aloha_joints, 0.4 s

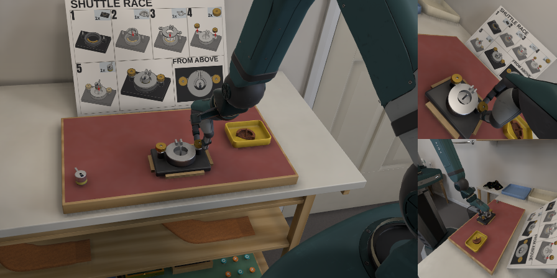R joints 6 46 116 -19 4, 588 -42 76, 1 4 -100, 99 -17 0, 6, tips 8 31 123, 16 60 124, 6 45 63. Torso joints 716. Base. Camera -46 398 689, 63 -47 -62, -53 -84 9
[0.113, 0.801, 2.026, -0.331, 0.072, 0.07, 0.008, 0.031, 0.123, 0.016, 0.060, 0.124, 0.006, 0.045, 0.063, 0.716, 0.000, 0.000, 0.000]

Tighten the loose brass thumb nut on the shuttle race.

[0.115, 0.799, 2.033, -0.342, 0.126, 0.00, 0.024, 0.070, 0.103, 0.024, 0.025, 0.104, 0.006, 0.045, 0.063, 0.716, 0.000, 0.000, 0.000]
